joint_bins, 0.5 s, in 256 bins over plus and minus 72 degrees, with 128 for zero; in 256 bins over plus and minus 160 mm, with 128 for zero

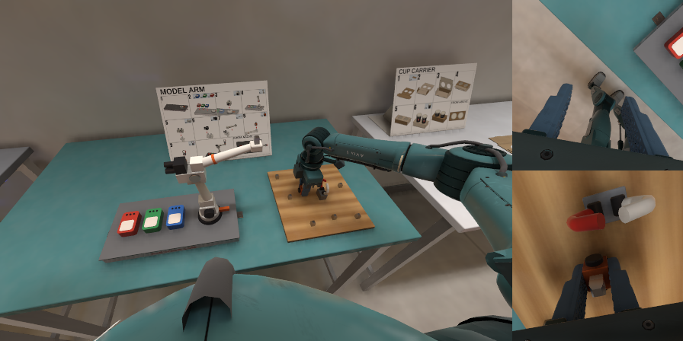R joints 68 41 -88 79 -104 75 -49, 516 -250 22, 1 0 -100, -100 3 -1, 23. L joints 99 96 -88 123 96 -100 59, 310 420 248, 0 0 -100, 52 -85 0, 55. Torso joints 489. Base. Head -10 45. Camera 109 -14 557, 70 -12 -71, -17 -99 0

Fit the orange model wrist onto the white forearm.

139 133 133 139 134 142 130 50 128 128 128 128 128 128 128 127 128 128 128 128 128 128
